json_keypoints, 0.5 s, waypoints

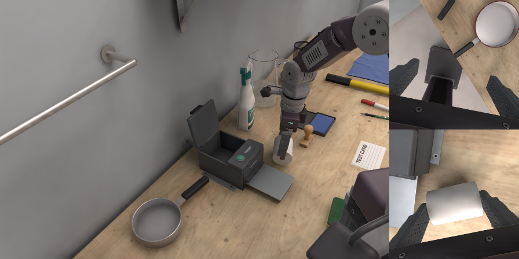R 269 -611 74, 9 -3 -100, -36 -93 0, 80. L 407 -20 420, 0 0 -100, 0 -100 0, 110. Camera 547 62 740, -1 -77 -64, -99 10 -11
{"right": {"points": [258.5, -606.6, 193.2, 287.1, -564.1, 73.8, 251.1, -657.0, 73.6]}, "left": {"points": [407.1, -20.2, 540.3, 407.1, -84.9, 420.1, 406.9, 45.1, 420.5]}}

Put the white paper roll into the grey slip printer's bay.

{"right": {"points": [279.3, -607.0, 291.5, 312.3, -570.7, 172.4, 272.2, -655.2, 172.3]}, "left": {"points": [406.9, -19.4, 540.4, 406.8, -84.1, 420.2, 406.7, 45.9, 420.6]}}
